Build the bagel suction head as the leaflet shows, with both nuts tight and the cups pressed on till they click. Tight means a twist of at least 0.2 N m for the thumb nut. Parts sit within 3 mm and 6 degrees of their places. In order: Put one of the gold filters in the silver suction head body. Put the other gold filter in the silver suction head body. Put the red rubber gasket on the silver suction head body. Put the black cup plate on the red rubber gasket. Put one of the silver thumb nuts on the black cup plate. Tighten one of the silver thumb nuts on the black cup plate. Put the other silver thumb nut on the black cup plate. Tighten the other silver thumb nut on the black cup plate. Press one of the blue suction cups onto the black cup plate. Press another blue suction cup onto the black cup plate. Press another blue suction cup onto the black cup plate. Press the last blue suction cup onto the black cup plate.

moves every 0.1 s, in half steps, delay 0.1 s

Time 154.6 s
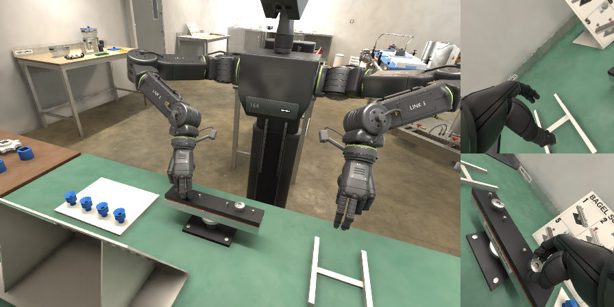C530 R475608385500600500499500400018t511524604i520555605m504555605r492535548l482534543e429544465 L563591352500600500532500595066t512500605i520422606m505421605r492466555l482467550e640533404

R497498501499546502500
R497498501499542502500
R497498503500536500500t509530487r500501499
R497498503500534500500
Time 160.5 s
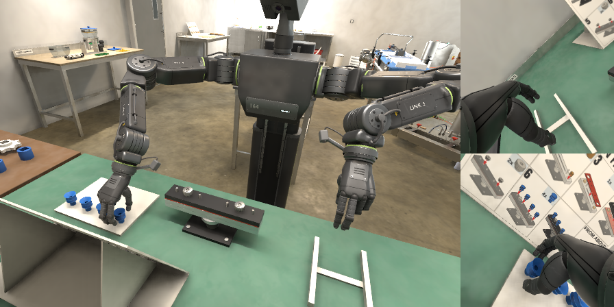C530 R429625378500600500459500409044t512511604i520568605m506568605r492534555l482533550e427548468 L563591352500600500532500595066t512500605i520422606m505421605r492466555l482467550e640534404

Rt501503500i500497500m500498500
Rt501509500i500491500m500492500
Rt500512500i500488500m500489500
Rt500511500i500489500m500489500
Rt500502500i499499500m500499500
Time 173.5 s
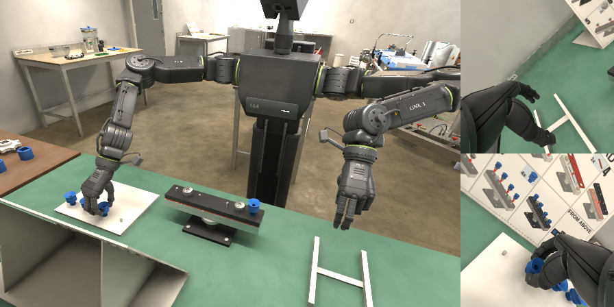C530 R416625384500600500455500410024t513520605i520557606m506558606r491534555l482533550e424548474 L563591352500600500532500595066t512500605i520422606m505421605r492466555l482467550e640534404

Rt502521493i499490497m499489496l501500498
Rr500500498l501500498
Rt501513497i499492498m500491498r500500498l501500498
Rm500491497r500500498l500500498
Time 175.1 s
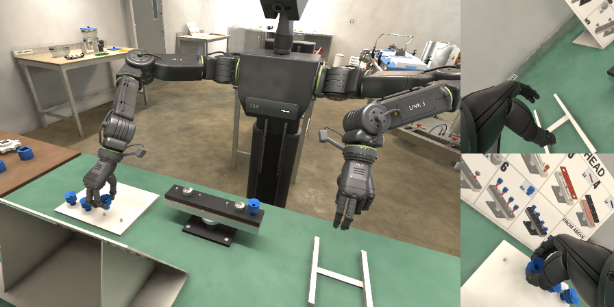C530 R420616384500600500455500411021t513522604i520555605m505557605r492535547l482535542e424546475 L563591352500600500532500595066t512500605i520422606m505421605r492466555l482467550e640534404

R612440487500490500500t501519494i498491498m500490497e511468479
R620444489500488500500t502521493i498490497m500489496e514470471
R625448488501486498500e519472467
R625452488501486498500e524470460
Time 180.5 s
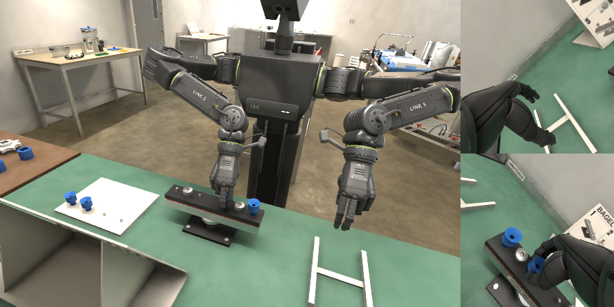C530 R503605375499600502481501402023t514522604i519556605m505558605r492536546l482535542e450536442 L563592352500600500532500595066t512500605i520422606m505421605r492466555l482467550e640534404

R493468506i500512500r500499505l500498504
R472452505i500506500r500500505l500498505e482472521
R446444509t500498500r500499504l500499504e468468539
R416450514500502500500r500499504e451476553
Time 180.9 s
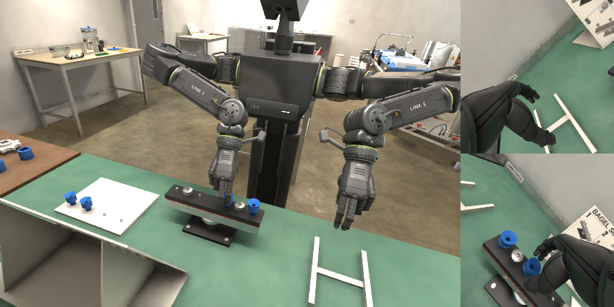C530 R502600375499600501481501402044t513512604i519569605m505568605r492535551l482533547e449533443 L563591352500600500532500595066t512500605i520422606m505421605r492466555l482467550e640534404

R396466519500506500500e443490562
R382482521500508500500l500500501e440500568
R376496525500512500500e441508571
R374504524500512500500e447514568
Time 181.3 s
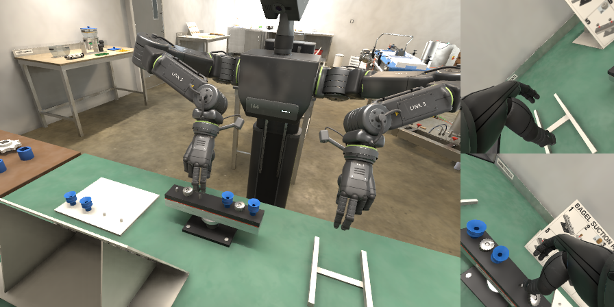C530 R485593378500600501478501402045t513511604i520568605m505568605r492534555l482533550e439530454 L563591352500600500532500595066t512500605i520422606m505421605r492466555l482467550e640534404

R378512521500514500500e455518564
R378520520500514500500e462522558
R376526521499516502500e466524555
R371528521499516502500e469524552
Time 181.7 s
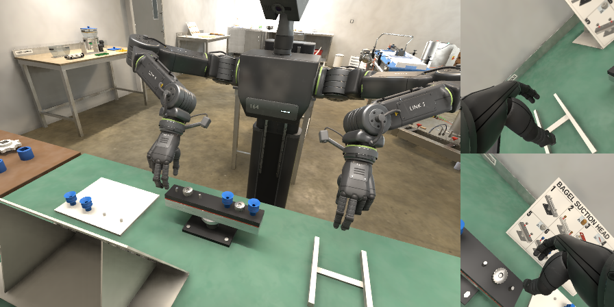C530 R462595381500600501470501404045t513511604i520568605m505568605r492534555l482533550e430533466 L563592352500600500532500595066t512500605i520422606m505421605r492466555l482467550e640534404

R371530521499516502500e475524548
R369532520500516500500e480526541
R372534519498516499500e482526536
R374538520497514501500e486526529
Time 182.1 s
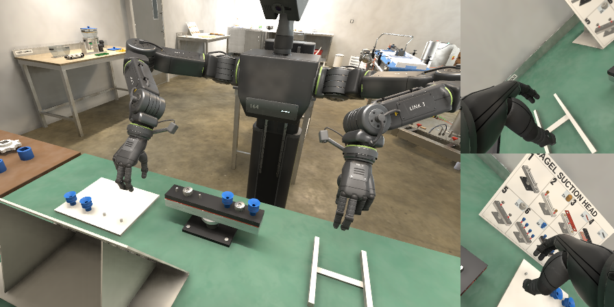C530 R439600384500600501461501408045t513511604i520568605m505568605r492534555l482533550e425537476 L563592352500600500532500595066t512500605i520422606m505421605r492466555l482467550e640534404

R376542521499512502500e491526522
R382544521499512502500e494526515
R390542518499510502500e496526505
R409540515e498522499
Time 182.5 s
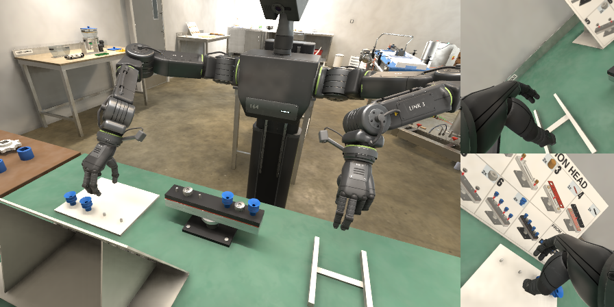C530 R417608387501600501454501411045t513511604i520568605m505568605r492534555l482533550e423542481 L563592352500600500532500595066t512500605i520422606m505421605r492466555l482467550e640534404

R425540513
R453534508
R474524504
hold
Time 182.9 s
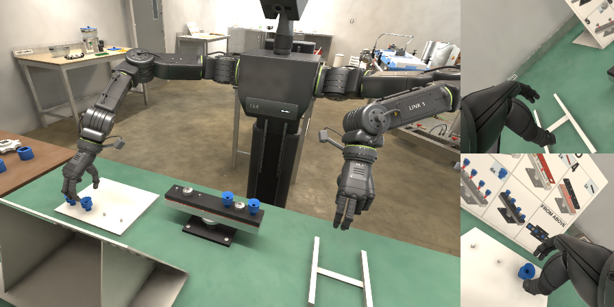C530 R402615390500600501452501412045t513511604i520568605m505568605r492534555l482533550e422546481 L563591352500600500532500595066t512500605i520422606m505421605r492466555l482467550e640534404

R499504502
hold
hold
hold
hold
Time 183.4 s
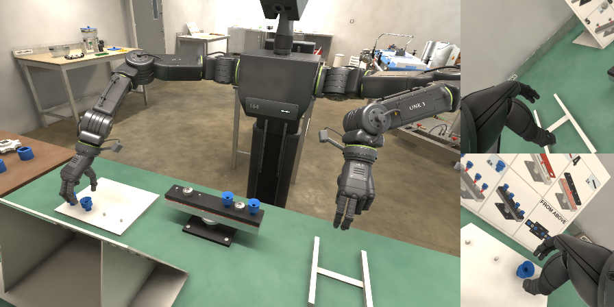C530 R401617390500600500452500412045t513511604i520568605m505568605r492534555l482533550e422547480 L563591352500600500532500595066t512500605i520422606m505421605r492466555l482467550e640534404

R504498500
hold
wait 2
R501508503
R502518501
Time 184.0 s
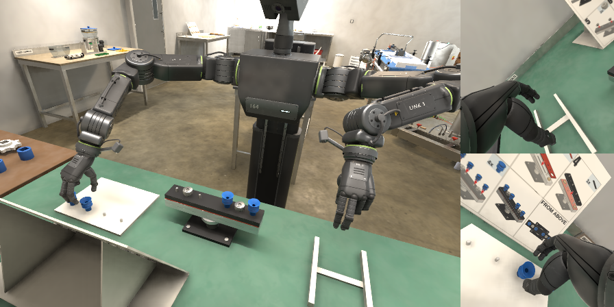C530 R401617389500600500452500412045t513511604i520568605m505568605r492534555l482533550e422547480 L563591352500600500532500595066t512500605i520422606m505421605r492466555l482467550e640534404

R502526501
R502528501
R501526503
R503522503
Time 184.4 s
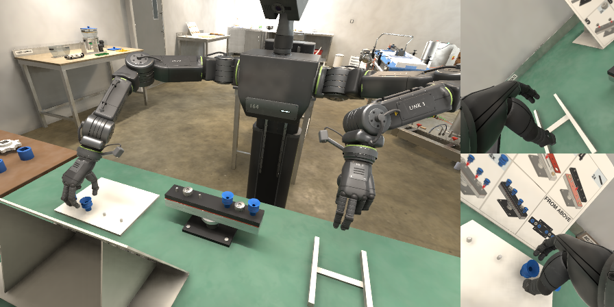C530 R401621389500600500452500412045t513511604i520568605m505568605r492534555l482533550e423548479 L563591352500600500532500595066t512500605i520422606m505421605r492466555l482467550e640534404

R503514503
hold
hold
hold
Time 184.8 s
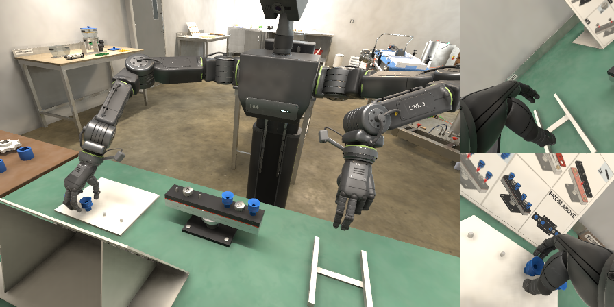C530 R401624389500600500452500412045t513511604i520568605m505568605r492534555l482533550e423550478 L563591352500600500532500595066t512500605i520422606m505421605r492466555l482467550e640534404

Rt500506500i500494500m500495500
Rt500511500i500489500m500489500
Rt500511500i500488500m500489500
Rt500510500i500490500m500490500
Rt500503500i500499500m500499500
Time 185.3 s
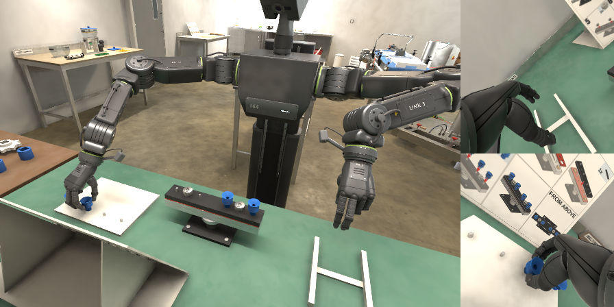C530 R401624389500600500452500412025t513520604i520557605m505558605r492534555l482533550e423550478 L563591352500600500532500595066t512500605i520422606m505421605r492466555l482467550e640534404

Rt501511497i499497499m500496498r500500498l500500498
Rt502520493i499492497m500492496l501500498
Rt502520493i499490497m500490496r500500497l501500498
Rt502521493i499488496m500487495l501500498
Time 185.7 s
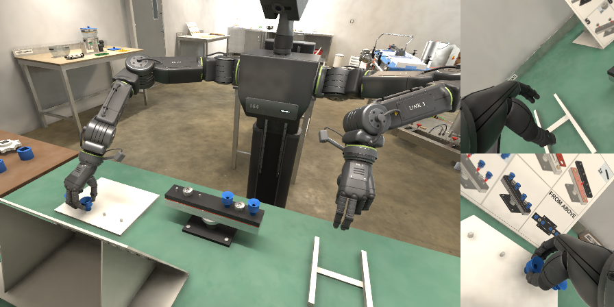C530 R401624389500600500452500412021t513523604i520557605m505558605r492534554l483533548e423550478 L563591352500600500532500595066t512500605i520422606m505421605r492466555l482467550e640534404

Rr500500498l500500498
R502498501r500500498l500500498
Ri498489497r500500498l500500498
hold
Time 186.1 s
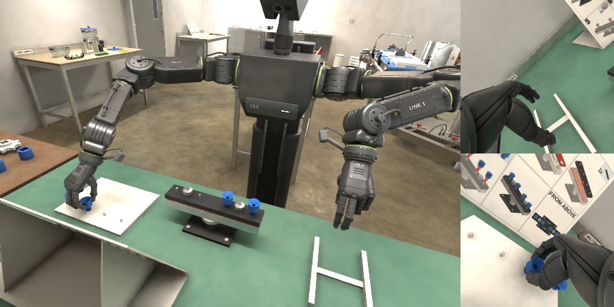C530 R401624389500600500452500412021t513523604i520556605m506557605r492534551l483533546e423550478 L563591352500600500532500595066t512500605i520422606m505421605r492466555l482467550e640534404

Rm499488496r500500498l500501498
hold
hold
R501490503r500501499l500501499
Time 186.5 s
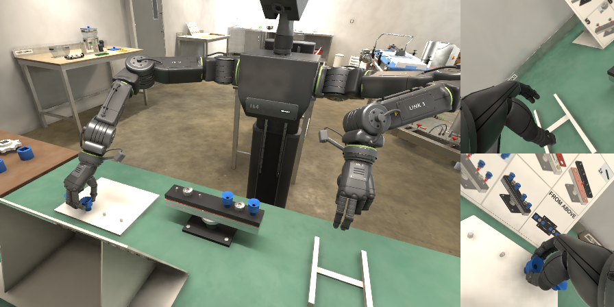C530 R401624389500600500452500412021t513523604i520556605m506557605r492534549l482534544e423550478 L563591352500600500532500595066t512500605i520422606m505421605r492466555l482467550e640534404

R501476503
R516458503
R542446498r499501499l500501499e499472508
R572440494498498499500e499466506
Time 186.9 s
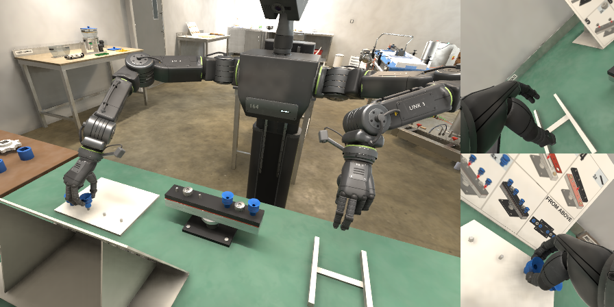C530 R402620389500600500452500413021t513523604i520556605m506557605r492535548l482534543e423549479 L563591352500600500532500595066t512500605i520422606m505421605r492466555l482467550e640534404

R600436491500494500500
R618440490500490500500
R626448491500488500500
R628456492501486498500e509476480
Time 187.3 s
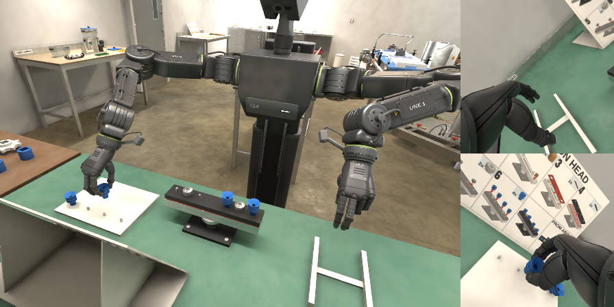C530 R420609387499600500455499411021t513523604i520556605m506557605r491536547l482535542e422543481 L563591352500600500532500595066t512500605i520422606m505421605r492466555l482467550e640534404

R630458491501484498500e512474472
R632458491501484498500e516472463
R634458488501484498500e521474457
R632460487501484498500e524474449
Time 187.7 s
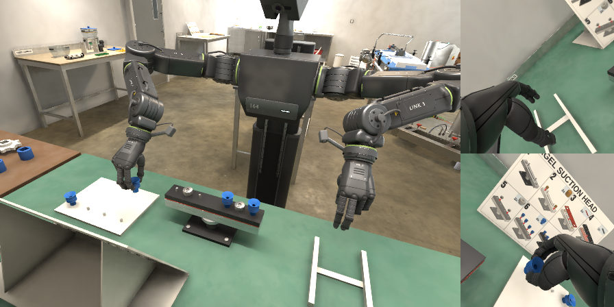C530 R443602386499600499463499407021t513523604i520556605m506557605r491536547l482535542e424538477 L563591352500600500532500595066t512500605i520422606m505421605r492466555l482467550e640534404

R633466490501484498500e529476443
R633470490500486500500e535476439
R630480491500488500500e542480433
R619490490500492500500e544486434
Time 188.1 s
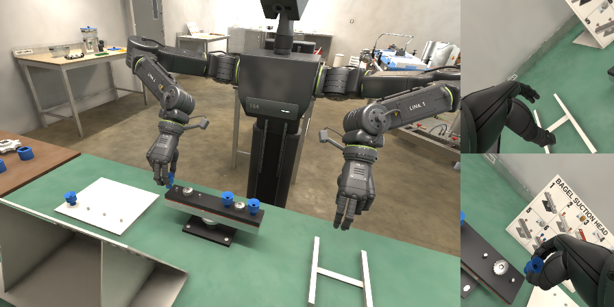C530 R466596383499600500472500404021t513523604i520556605m506557605r491536547l482535542e429534468 L563592352500600500532500595066t512500605i520422606m505421605r492466555l482467550e640534404

R602504491e540494437
R573516497e531504453
R541520500e517508470
R515516504
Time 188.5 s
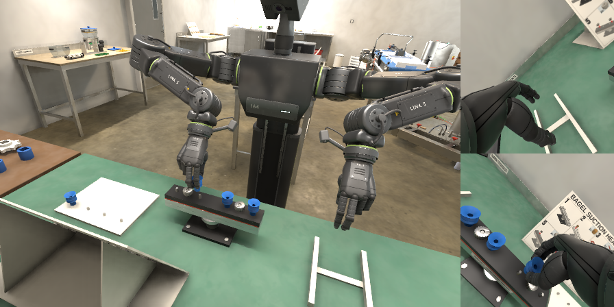C530 R483597382499600500474500403021t513523604i520556605m506557605r491536547l482535542e436532457 L563592352500600500532500595066t512500605i520422606m505421605r492466555l482467550e640534404

R503508503
hold
Rt501521492i499490497m499488495
hold
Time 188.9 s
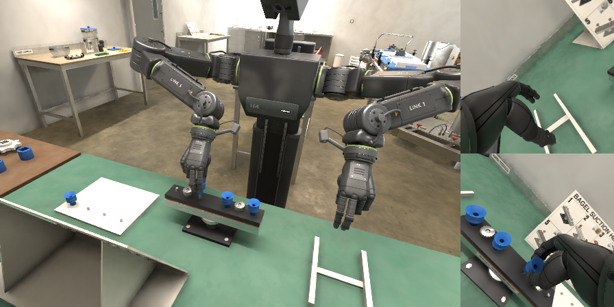C530 R485599382500600500474500403021t513523604i520556605m505557605r491536547l482535542e437533455 L563591352500600500532500595066t512500605i520422606m505421605r492466555l482467550e640534404

hold
hold
hold
R497498503
hold
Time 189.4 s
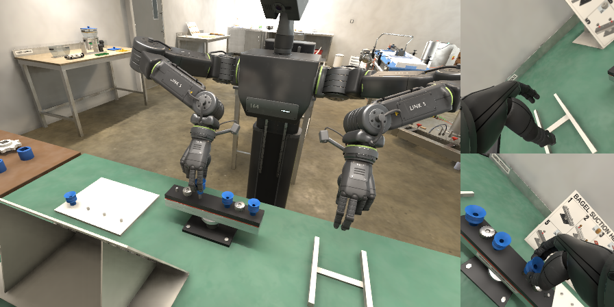C530 R484599382500600500474500403021t513523604i520556605m505557605r491536547l482535542e437533455 L563591352500600500532500595066t512500605i520422606m505421605r492466555l482467550e640534404

hold
R498500504
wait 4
R498500504
R498504504
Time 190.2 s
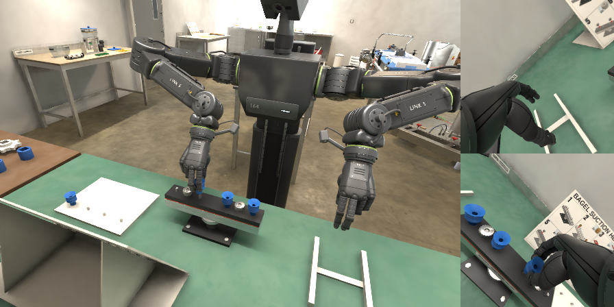C530 R484599382500600500474500403021t513523604i520556605m505557605r491536547l482535542e437533455 L563591352500600500532500595066t512500605i520422606m505421605r492466555l482467550e640534404

R497508501
R497510501
R497510501
R499510502
